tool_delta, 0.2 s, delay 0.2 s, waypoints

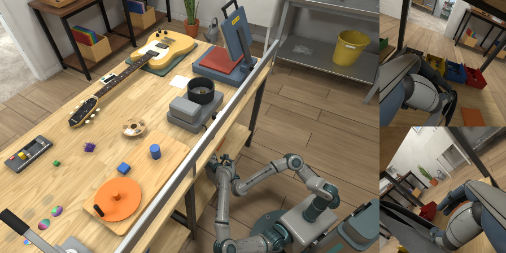R 136 1294 844, -80 14 59, 59 0 80, 33, tips 15 24 122, 24 71 123, 6 72 123, -8 31 78, -19 32 70. L 74 1195 830, 21 51 84, 97 -1 -24, 0, tips 17 -40 123, 24 -53 121, 6 -46 122, -8 -28 64, -17 -31 57. Camera 1782, -3 75 66, 100 4 0

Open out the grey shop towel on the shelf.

R503510522500500500501t500500499i500500500m500500500r500500499l501500500 L500500500500499499501t504459473i495518491m497518487r500500499l501500501
